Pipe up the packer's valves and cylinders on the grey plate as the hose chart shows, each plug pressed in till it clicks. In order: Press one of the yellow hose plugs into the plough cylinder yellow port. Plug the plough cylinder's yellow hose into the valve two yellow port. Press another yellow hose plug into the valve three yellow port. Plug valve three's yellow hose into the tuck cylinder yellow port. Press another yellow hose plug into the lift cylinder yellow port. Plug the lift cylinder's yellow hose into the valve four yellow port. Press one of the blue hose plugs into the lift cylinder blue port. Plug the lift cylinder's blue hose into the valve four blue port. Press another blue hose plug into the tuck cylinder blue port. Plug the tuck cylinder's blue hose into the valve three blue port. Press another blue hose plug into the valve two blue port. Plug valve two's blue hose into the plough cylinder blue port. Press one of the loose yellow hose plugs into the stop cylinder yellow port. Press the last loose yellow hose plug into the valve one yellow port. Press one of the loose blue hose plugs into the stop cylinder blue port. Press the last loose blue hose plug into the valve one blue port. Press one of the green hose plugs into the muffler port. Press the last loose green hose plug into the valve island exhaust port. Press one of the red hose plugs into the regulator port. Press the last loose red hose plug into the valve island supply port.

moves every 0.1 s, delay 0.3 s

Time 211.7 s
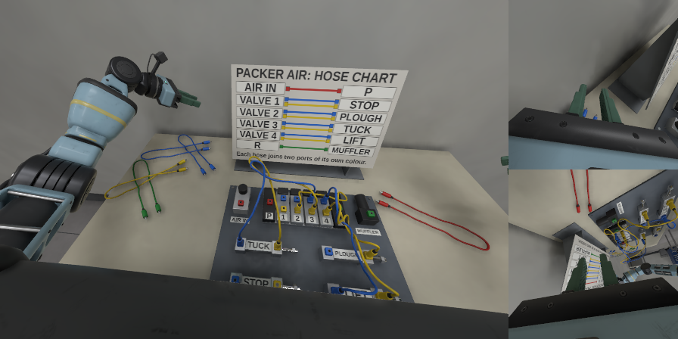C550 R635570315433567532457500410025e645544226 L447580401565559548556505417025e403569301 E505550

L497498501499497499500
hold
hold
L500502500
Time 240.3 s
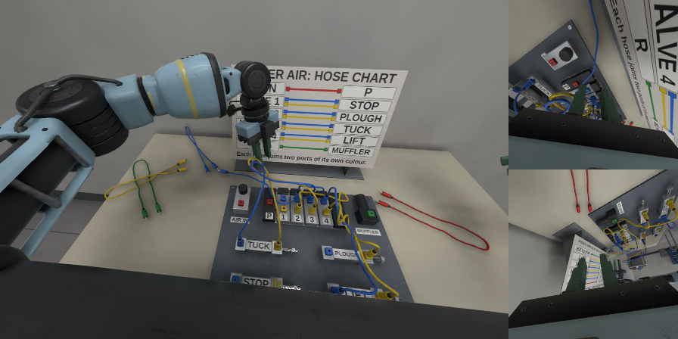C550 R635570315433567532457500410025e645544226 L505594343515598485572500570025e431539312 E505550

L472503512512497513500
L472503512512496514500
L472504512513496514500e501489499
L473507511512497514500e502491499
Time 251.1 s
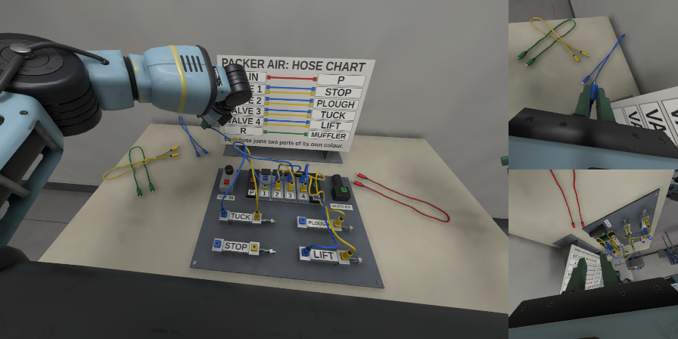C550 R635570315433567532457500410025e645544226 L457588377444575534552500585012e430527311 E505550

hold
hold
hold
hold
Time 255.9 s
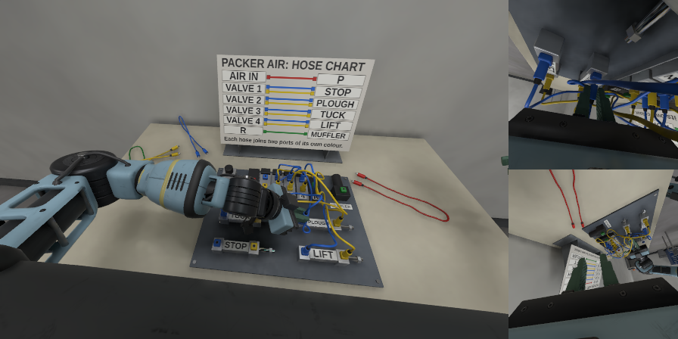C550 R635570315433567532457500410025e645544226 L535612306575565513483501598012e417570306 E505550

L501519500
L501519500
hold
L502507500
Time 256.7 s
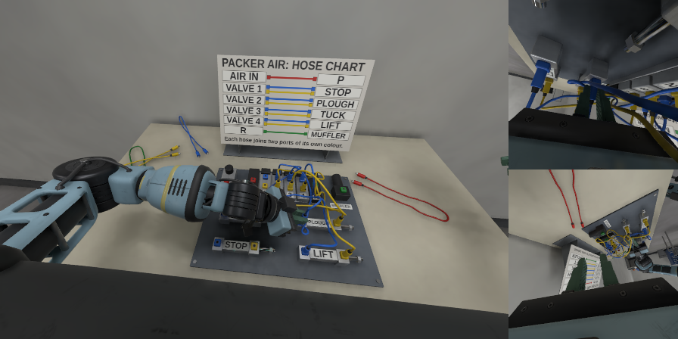C550 R635570315433567532457500410025e645544226 L535615306576563513483501599012e417573305 E505550

hold
hold
L501495500
L501492500
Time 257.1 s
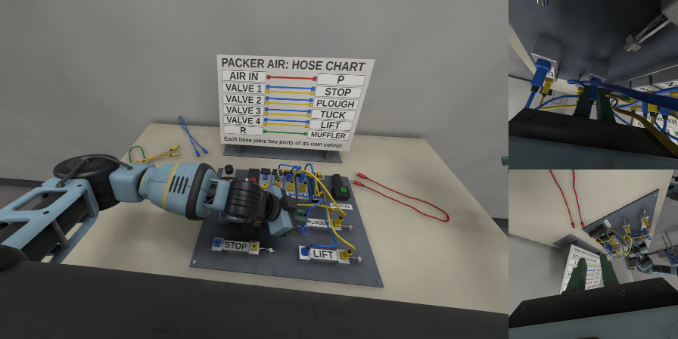C550 R635570315433567532457500410025e645544226 L535615305575565512483501599012e417572305 E505550

L501489500
L501488500
L500491500
hold
L500501500
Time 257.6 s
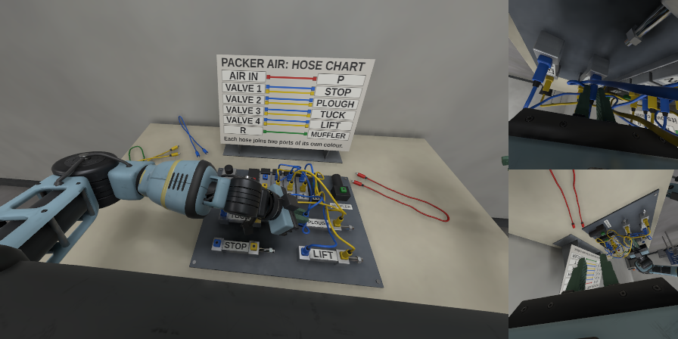C550 R635570315433567532457500410025e645544226 L535612305575565512483501599012e418571306 E505550

hold
hold
L500503499501500499500
L500505499501500497500
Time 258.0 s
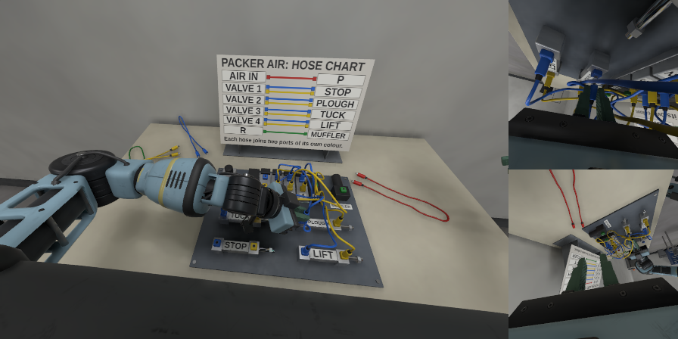C550 R635570315433567532457500410025e645544226 L535611306575565512483501599012e417570306 E505550

L500506500e497505497
L500506500e500503499
L500508500e500505498
L501511499e501508497
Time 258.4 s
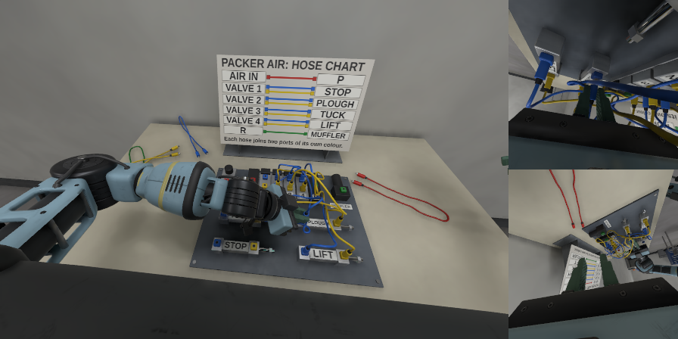C550 R635570315433567532457500410025e645544226 L535612305577563513483501599012e416572305 E505550

L501513499e501507497
L501515499e502508498
L501512499500500501500e502505499
hold
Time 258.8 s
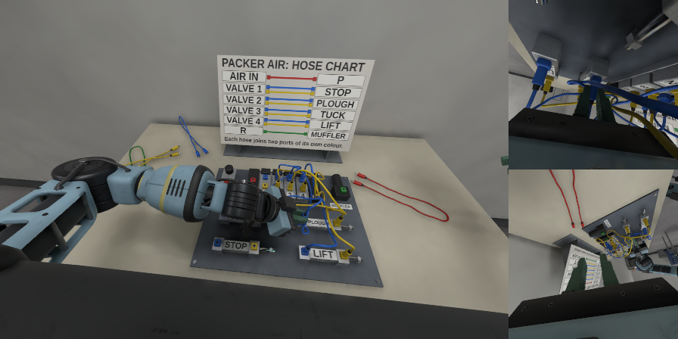C550 R635570315433567532457500410025e645544226 L535614306577562513483500599012e416573304 E505550

L501508499
L501504499
L501502499
L502500499
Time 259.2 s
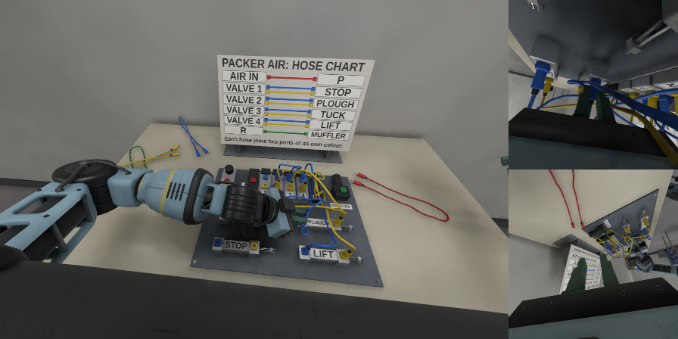C550 R635570315433567532457500410025e645544226 L535615306578561514483499599012e416574304 E505550

hold
hold
hold
L501501500
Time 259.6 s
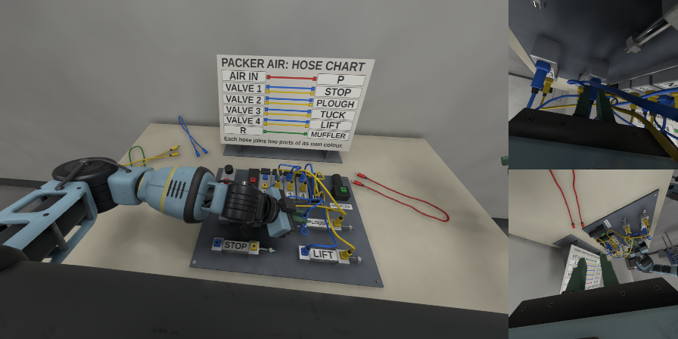C550 R635570315433567532457500410025e645544226 L535615305577563514483500598012e416573304 E505550

L500502500499500500516
hold
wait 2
L499499500
L493494499
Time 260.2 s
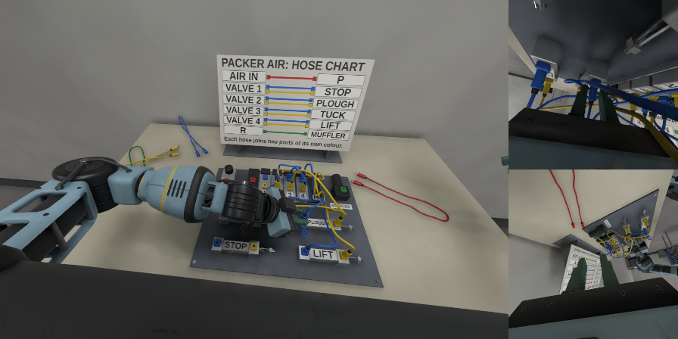C550 R635570315433567532457500410025e645544226 L535615305577563513483500598028e416573304 E505550

L485488498
L476481497
L469474495
L464468495498497499500
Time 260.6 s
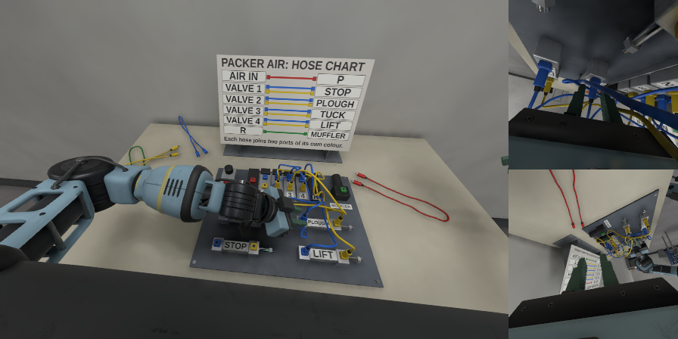C550 R635570315433567532457500410025e645544226 L533613305577563513483501599028e415573304 E505550

L463465496495495498500e462474489
L469461500491492498500
L477460505488488497497
L479467511486487496507
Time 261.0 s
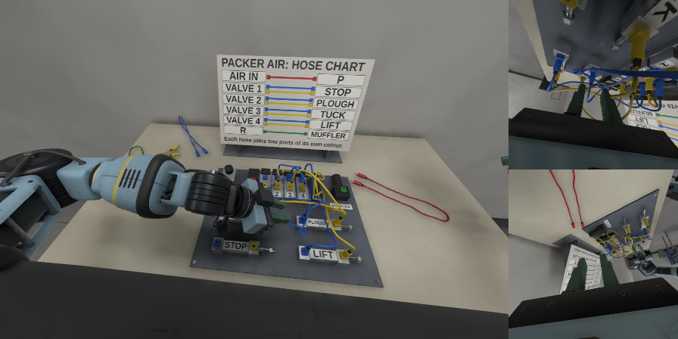C550 R635570315433567532457500410025e645544226 L519601303577562514480503598028e402565302 E505550

L478477517486487496500
L476486522487487496500
L475494522487487496500
L475499522487487497500
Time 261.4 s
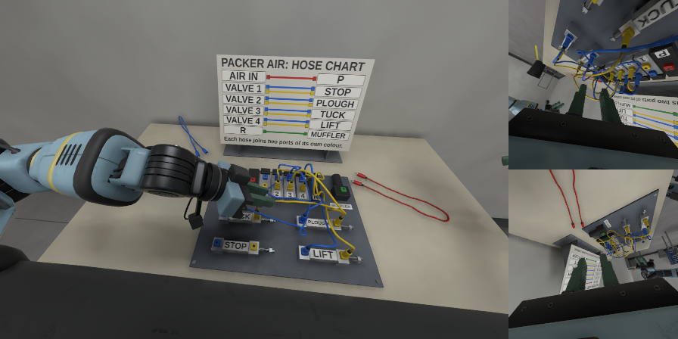C550 R635570315433567532457500410025e645544226 L507586306577561516464521591025e389555297 E505550

L476500521487487497500
L477500520487487496500e485495485
L478500520487487496500
L478500520487487497500
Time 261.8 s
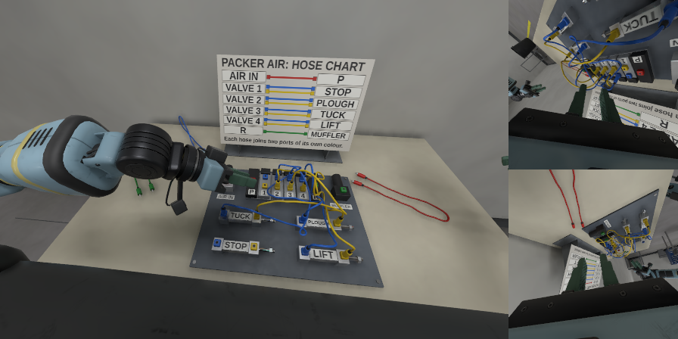C550 R635570315433567532457500410025e645544226 L496583316577561520449541576025e380553290 E505550

L478501519486487497500
L479500519487487496500
L479500519487487496500
L479500519487487497500
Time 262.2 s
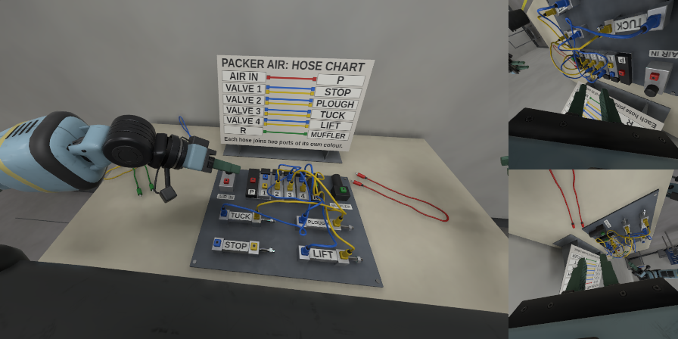C550 R635570315433567532457500410025e645544226 L486583324576561523438557554025e374552284 E505550

L480501518487487497500
L480501517487487497500
L480500517487487497500
L480500517487487496500
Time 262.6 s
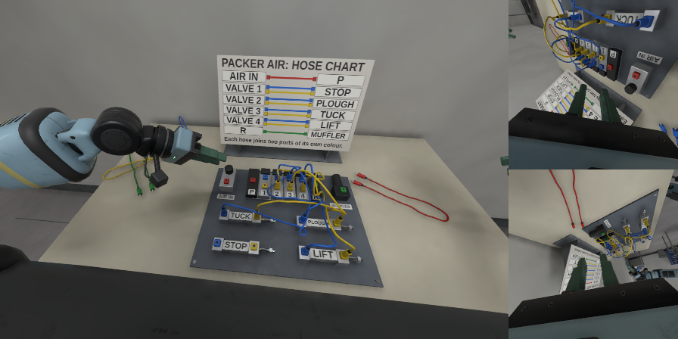C550 R635570315433567532457500410025e645544226 L477583333575561525434569528025e370552279 E505550

L480500517487487496500
L480500517487487497500
L481500516487487497500e498495498
L480501517487487497500e498496498
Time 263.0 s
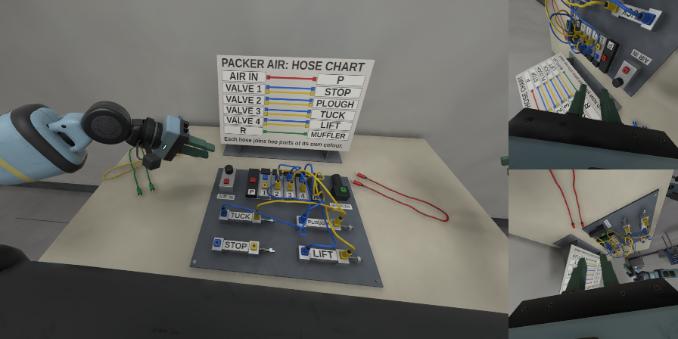C550 R635570315433567532457500410025e645544226 L468584340573563528435576500025e368551277 E505550

L480501518487487497500e499497499
L480500517487486496500
L480500516487486496500
L479501517487487497500
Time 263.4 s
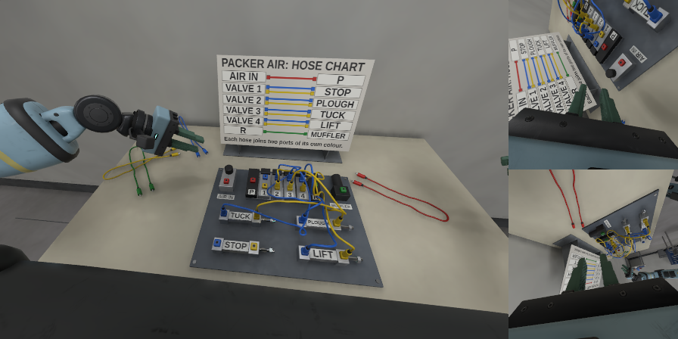C550 R635570315433567532457500410025e645544226 L459584348571565529442576472025e367550276 E505550

L479500518487487497500
L480500518487487497500
L479501517487487497500
L479501517487487496500
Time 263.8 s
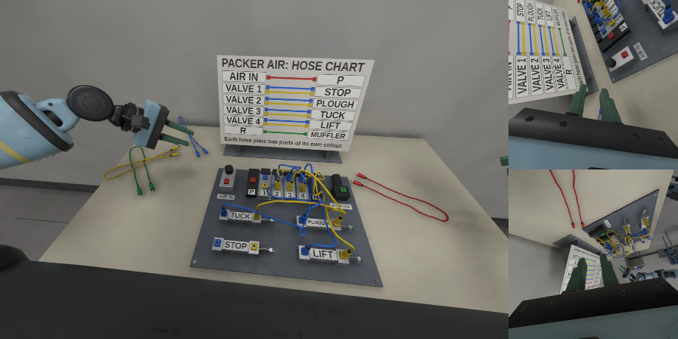C550 R635570315433567532457500410025e645544226 L449584356568567530456570443025e368549276 E505550

L479500518487487496500
L479500518487487497500
L478500519487487497500
L477501519487487497500
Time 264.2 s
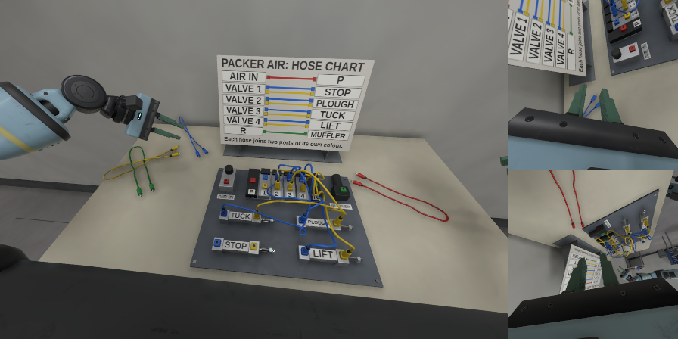C550 R635570315433567532457500410025e645544226 L441584363566569529471560425025e369549278 E505550

L476502519487487497500e508495510
L477506519487487497500
L479508518488487497500
L487507511492492498500
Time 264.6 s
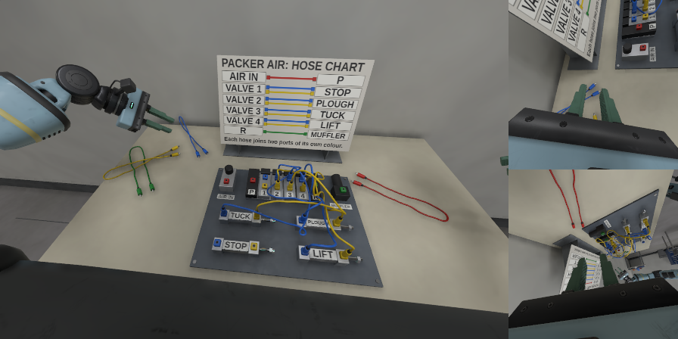C550 R635570315433567532457500410025e645544226 L431584371564571528490544411025e372549281 E505550

hold
hold
hold
L493513506495494499500
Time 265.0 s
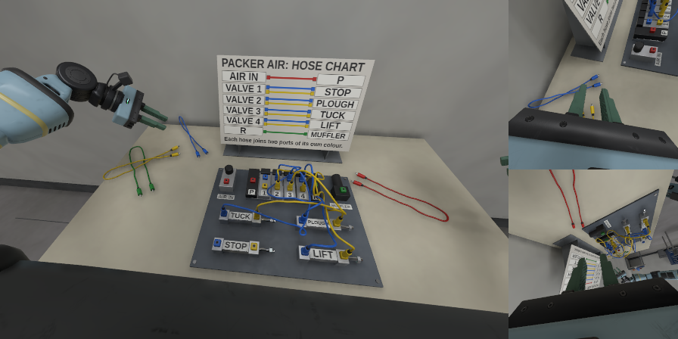C550 R635570315433567532457500410025e645544226 L424587377563573527505530405025e376548286 E505550

L486526512489489497500
L487535511487487496500
L490538509487487497500
L492539506488488497500
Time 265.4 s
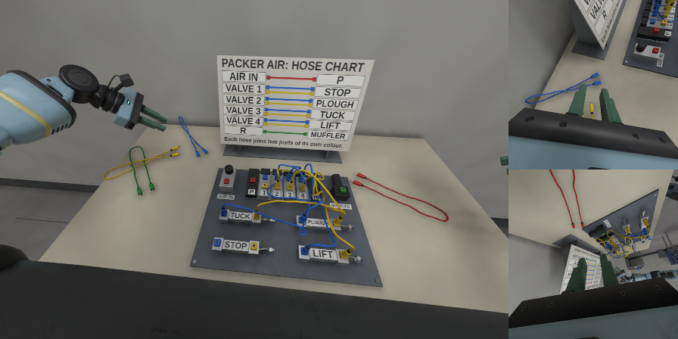C550 R635570315433567532457500410025e645544226 L421591378562574526511525404025e376549287 E505550

L494537505490490497500
L495532504493493499500
L496526503496496500500
L497518502499498500500e507505504
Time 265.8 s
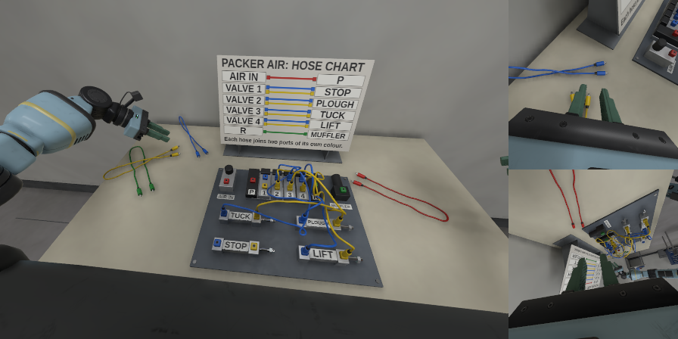C550 R635570315433567532457500410025e645544226 L417607382562575524530505405025e383555292 E505550

L499513501e504503502
L500506501
hold
hold
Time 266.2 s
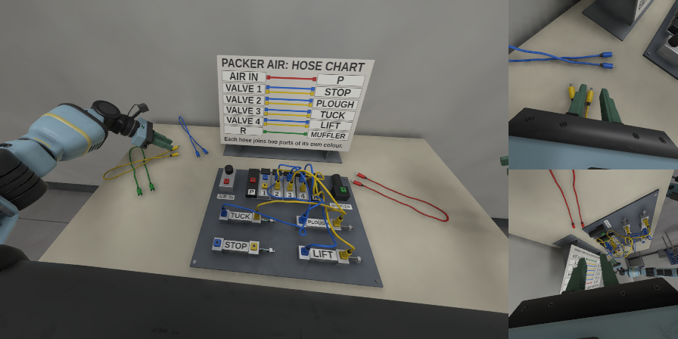C550 R635570315433567532457500410025e645544226 L416617383561576523535500406025e388560295 E505550

hold
L500504499
L500510499
L500518499500501500500
L500523500
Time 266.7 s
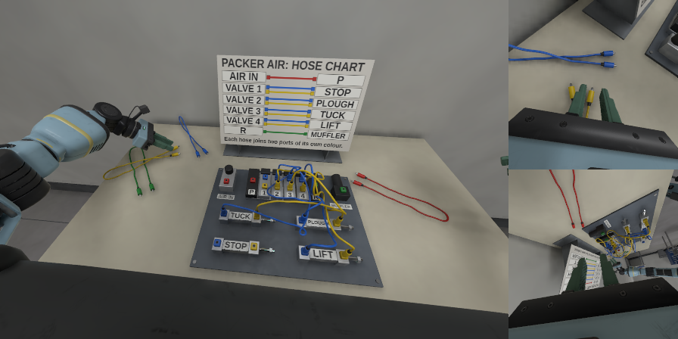C550 R635570315433567532457500410025e645544226 L416618383561576523535500406025e389560295 E505550

L499520500500501500500
L500512500
L500507500
L499504500
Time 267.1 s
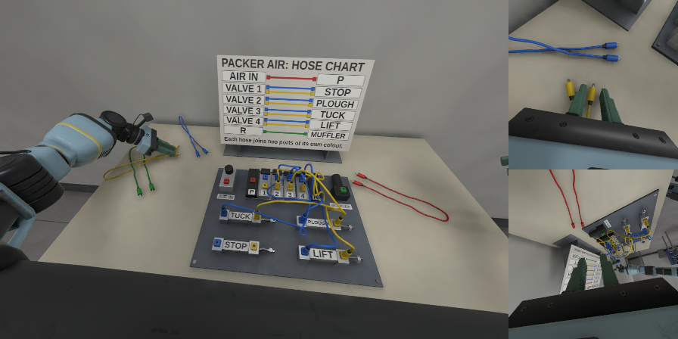C550 R635570315433567532457500410025e645544226 L416627383562576522534500406025e392564296 E505550

L499502500
hold
hold
L501500500500500500474
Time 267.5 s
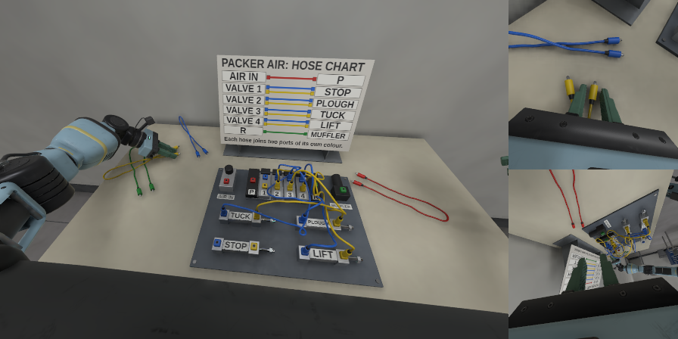C550 R635570315433567532457500410025e645544226 L415629383562575522534500406025e395566298 E505550

hold
hold
hold
hold
hold
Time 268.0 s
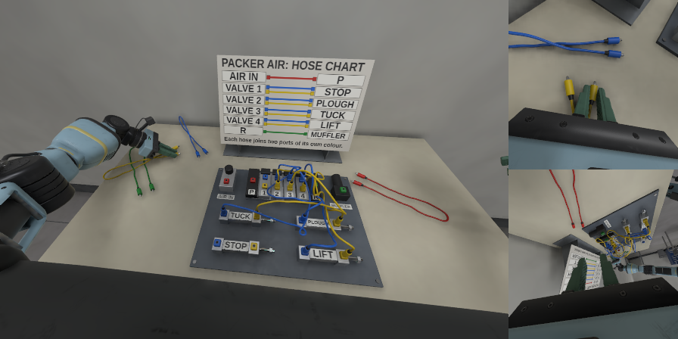C550 R635570315433567532457500410025e645544226 L416629383562575522534500406013e395566298 E505550

L499491499
L499480498
L498468494499502501500
L498461488499505503500
L497455484498510506500e482470493
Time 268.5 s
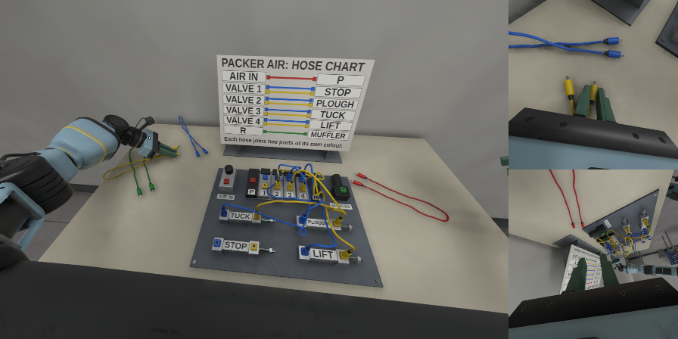C550 R635570315433567532457500410025e645544226 L416628382562575522534500406012e393566297 E505550

L497454482498515509500e490468498
L498456483498517510500e496471501
L497461484498516511500
L497462485498516511500
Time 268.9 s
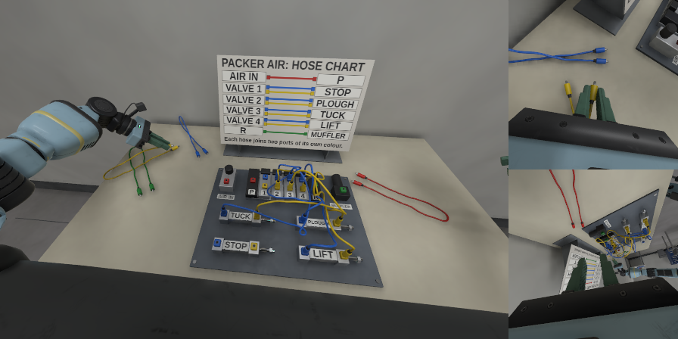C550 R635570315433567532457500409025e645544226 L415612378559579516526500404012e384556293 E505550

L497464486499517511500
L496467488500517511500
L496468490501517510500
L496469491502516510500
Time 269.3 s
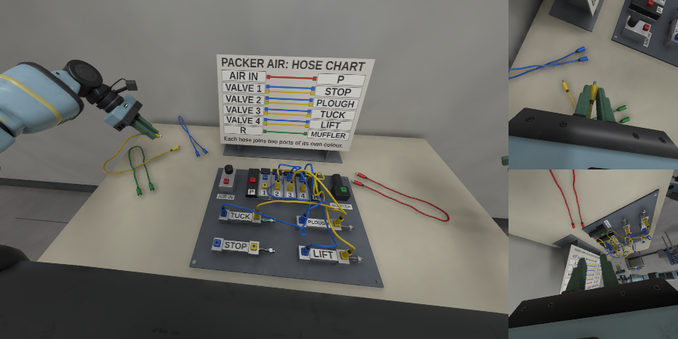C550 R635570315433567532457500409025e645544226 L413593371548588502502501400012e383544293 E505550

L496470491502516511500
L497471492503516511500e504480501
L497471494503516510500e504481498
L497471495504516509500e503482498
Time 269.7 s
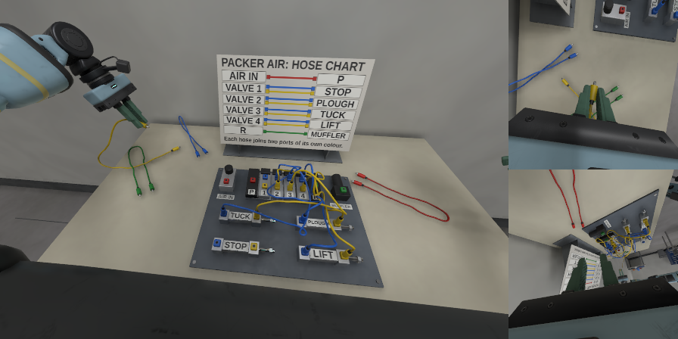C550 R635570315433567532457500410025e645544226 L411578365530595493474501403012e385534294 E505550

L497472496505517509500
L497472497505516509500
L498471498506516509500
L498471498507516509500
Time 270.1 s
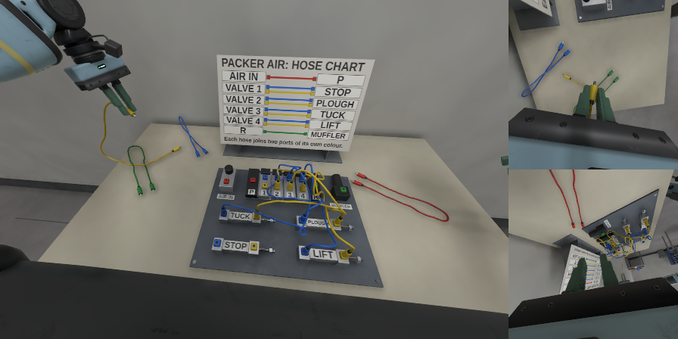C550 R635570315433567532457500410025e645544226 L410566363516598492454500411012e386528294 E505550

L498472499507516508500
L498472500507516507500
L498472500508516507500
L498471500509516506500e496486491
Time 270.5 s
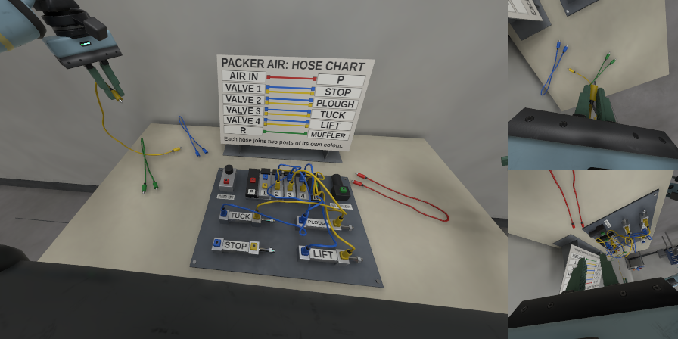C550 R635570315433567532457500410025e645544226 L409554362501600499433500425012e386522292 E505550

L499471500509516506500e496487491
L499471500509516505500e496489492
L499470501509516505500e496490491
L500470501510516504500
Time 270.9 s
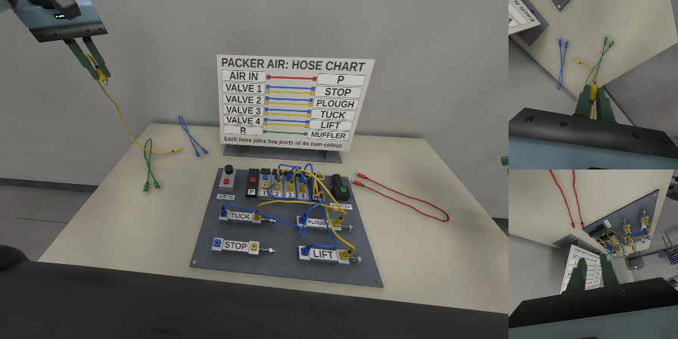C550 R635570315433567532457500409025e645544226 L408541362492599513417500444012e385516289 E505550

L501469501510516503500
L500470501510516503500
L500469501511516502500
L501469500511516501500
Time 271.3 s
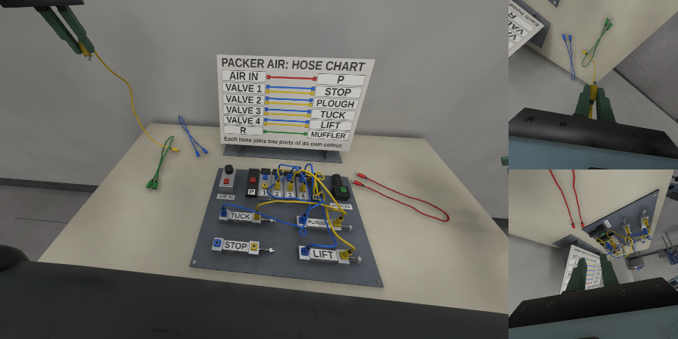C550 R635570315433567532457500410025e645544226 L408528362490595529406500466012e383512285 E505550

L502468500510516501500
L501467500510516501500e497492492
L501465500511516499500e497491492
L502463499511516498500
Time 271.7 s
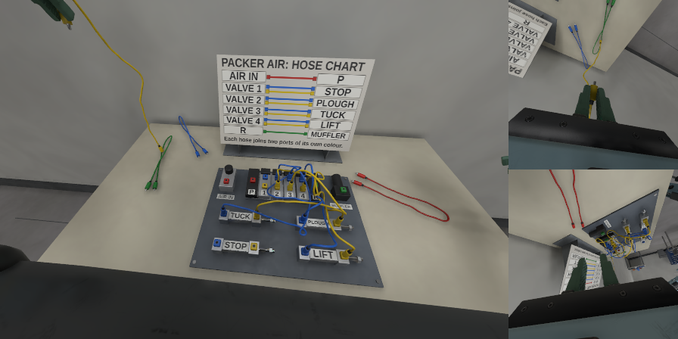C550 R635570315433567532457500410025e645544226 L408514362496589546400500491012e381510282 E505550

L503462499511516498500
L503460499511516498500
L503458499510516497500
L503458498509514497500
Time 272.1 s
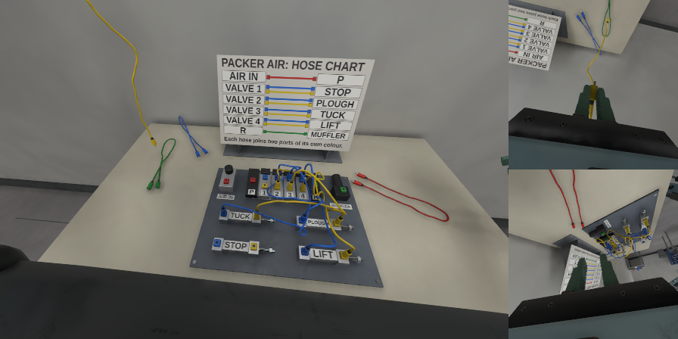C550 R635570315433567532457500410025e645544226 L409499362509581558401500516012e380507279 E505550

L503462498508512497500
L502467498506510497500e514483499
L501474499504507498500
L501480499503504499500
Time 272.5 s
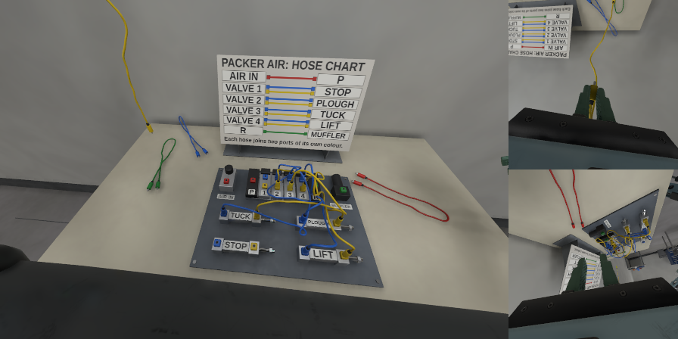C550 R635570315433567532457500410025e645544226 L410481362527571565408500538012e384502279 E505550

L501487499502503499500
L501493500
hold
hold
